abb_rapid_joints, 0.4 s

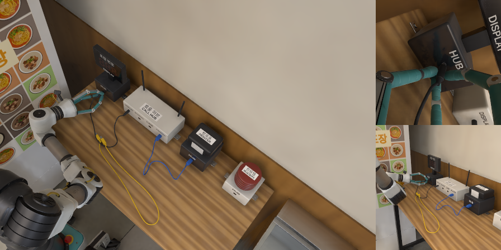R joints 33 -4 -80 70 -45 -88 153, 633 110 34, 92 -28 -26, -9 -83 56, 7, tips 0 -8 201, 5 14 199, -8 0 200. Torso joints 366. Base. Camera -18 -569 1335, 48 18 -86, 49 -86 10
MoveAbsJ [32.5,-4.3,-79.9,69.6,-45.3,-87.7,153.4], vmax, fine, tool0;
g_MoveTo 7.3;
Set_thumb [0.0,-7.5,200.6];
Set_index [4.6,14.0,198.5];
Set_middle [-7.9,0.0,200.1];
Set_torso [366.4];
Set_base [0.0,0.0,0.0];

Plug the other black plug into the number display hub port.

MoveAbsJ [32.5,-4.4,-79.9,69.5,-45.2,-87.6,153.4], vmax, fine, tool0;
g_MoveTo 3.6;
Set_thumb [0.0,-5.7,199.0];
Set_index [16.7,-3.1,199.4];
Set_middle [-4.8,2.9,199.2];
Set_base [0.1,-0.1,0.0];
